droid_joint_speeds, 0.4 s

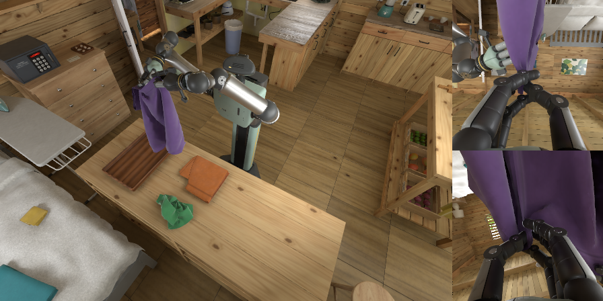R joints 155 57 -94 110 -72 3 58, 550 -230 687, 91 25 -33, -21 96 17, 1, tips 0 -5 143, 23 1 146, 0 13 150, -23 -9 142. L joints 135 16 -83 55 -41 57 11, 546 -108 779, 5 -95 -32, 100 3 4, 0, tips 0 0 141, 23 10 141, 0 -14 152, -23 10 141. Torso joints 730. Base. Camera 1009 566 1312, -50 -34 -80, -58 81 2

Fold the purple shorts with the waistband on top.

[0.00, 0.00, 0.00, 0.00, 0.00, 0.00, 0.00, 1.00, 0.000, 0.000, 0.000, 0.000, 0.000, 0.000, 0.000, 0.000, 0.000, 0.000, 0.000, 0.000, 0.00, 0.00, 0.00, 0.00, 0.00, 0.00, 0.00, 1.00, 0.000, 0.000, 0.000, 0.000, 0.000, 0.000, 0.000, 0.000, 0.000, 0.000, 0.000, 0.000, 0.000, 0.000, 0.000, 0.000]
